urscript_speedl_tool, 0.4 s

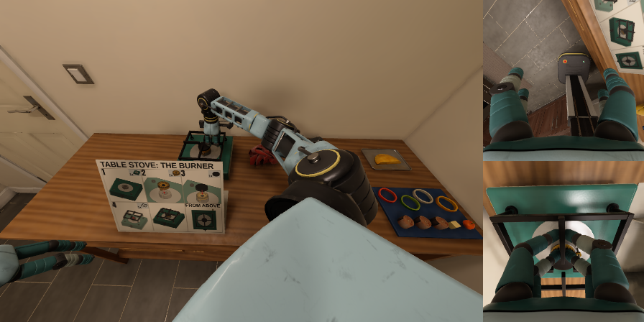R -130 537 558, -5 100 -1, -7 -1 -100, 1, tips 19 -10 130, 19 7 130, -19 7 131, -19 -10 131. L -349 353 13, 0 100 0, 62 0 79, 112, tips 19 66 131, 19 -66 131, -19 -66 131, -19 66 131. Base. Head -52 50. Camera 671, 0 77 64, 100 0 0

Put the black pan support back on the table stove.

speedl(in_tool([0.002, 0.000, 0.011, 0.00, 0.00, 0.00]), a=5) # right
rq_move(255) # right
set_thumb([0.000, 0.000, 0.003]) # right
set_index([0.000, -0.001, -0.003]) # right
set_middle([0.000, 0.000, 0.000]) # right
set_ring([0.000, 0.000, 0.000]) # right
speedl(in_tool([0.000, 0.000, 0.000, 0.00, 0.00, 0.00]), a=5) # left
rq_move(0) # left
set_thumb([0.000, 0.000, 0.000]) # left
set_index([0.000, 0.000, 0.000]) # left
set_middle([0.000, 0.000, 0.000]) # left
set_ring([0.000, 0.000, 0.000]) # left
set_base([0.000, 0.000, 0.000])
set_head([0.00, 0.00])
